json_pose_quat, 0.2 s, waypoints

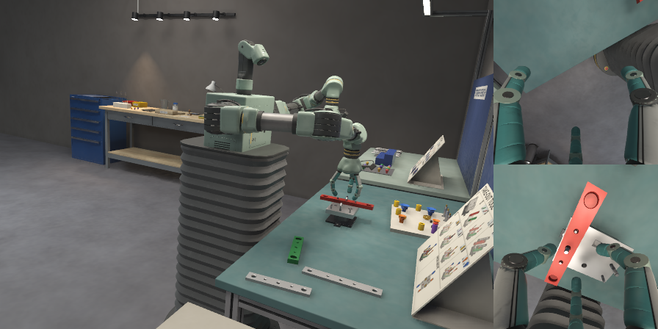R 453 132 107, 0 6 -100, -8 -99 -6, 70, tips 0 -42 148, 37 22 147, -37 23 147. L 281 420 282, 0 0 -100, 0 -100 0, 142, tips 0 82 147, 71 -41 147, -71 -41 147. Base. Camera 689 -1298 513, -42 88 -23, 89 45 7
{"right": {"position": [0.453, 0.132, 0.107], "rotation": [0.031, -0.999, 0.040, 0.000], "gripper": 0.070, "thumb": [0.000, -0.042, 0.148], "index": [0.037, 0.022, 0.147], "middle": [-0.037, 0.023, 0.147]}, "left": {"position": [0.281, 0.420, 0.282], "rotation": [0.002, -1.000, -0.001, 0.001], "gripper": 0.142, "thumb": [0.000, 0.082, 0.147], "index": [0.071, -0.041, 0.147], "middle": [-0.071, -0.041, 0.147]}, "base": [0.000, 0.000, 0.000]}

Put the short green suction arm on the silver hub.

{"right": {"position": [0.443, 0.071, 0.127], "rotation": [0.030, -0.990, 0.136, 0.004], "thumb": [0.000, -0.043, 0.147], "index": [0.037, 0.021, 0.147], "middle": [-0.037, 0.021, 0.147]}, "left": {"position": [0.281, 0.419, 0.283]}}
